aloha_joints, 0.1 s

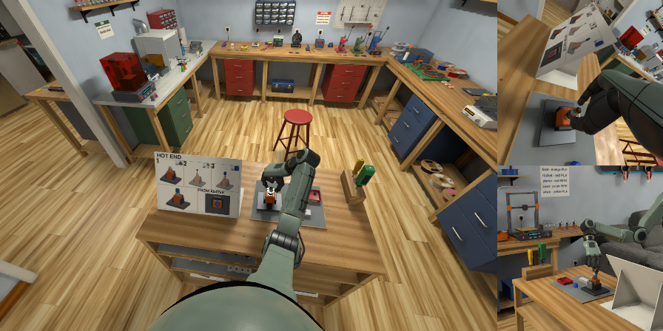R joints 32 36 73 37 -100 -72, 657 -222 137, 0 -1 -100, 66 75 -1, 18, tips 19 30 149, 20 82 150, 8 52 89, -13 48 80. Torso joints 722. Base. Camera 110 -14 865, 69 -12 -71, -17 -98 0
[0.566, 0.631, 1.274, 0.642, -1.743, -1.255, 0.16, 0.019, 0.030, 0.149, 0.020, 0.082, 0.150, 0.008, 0.052, 0.089, -0.013, 0.048, 0.080, 0.722, 0.000, 0.000, 0.000]

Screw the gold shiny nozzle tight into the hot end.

[0.558, 0.753, 1.047, 0.666, -1.848, -1.551, 0.16, 0.019, 0.030, 0.149, 0.020, 0.082, 0.150, 0.008, 0.053, 0.090, -0.013, 0.048, 0.080, 0.723, 0.000, 0.000, 0.000]
